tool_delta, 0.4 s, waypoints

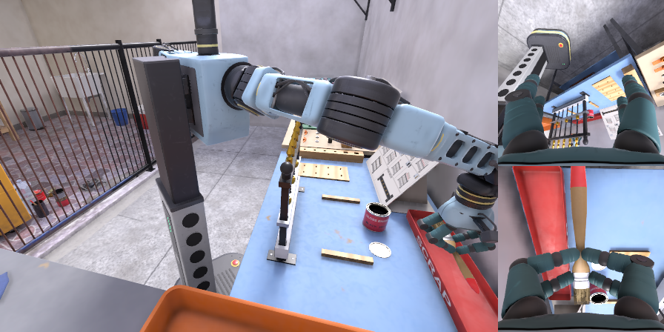R 439 436 392, 1 100 0, -97 1 24, 1, tips 19 -9 108, 19 8 108, -19 17 108, -19 -17 108. L -98 314 1306, 20 93 -32, 84 0 54, 112, tips 18 66 131, 19 -66 131, -19 -66 131, -19 66 131. Base. Camera 618, -1 47 88, 100 3 0

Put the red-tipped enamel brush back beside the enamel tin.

R464526634500500500499t500509492i500485486m500481484r500517487 L500500500t500500500i500500500m500500500r500500500 B500500500
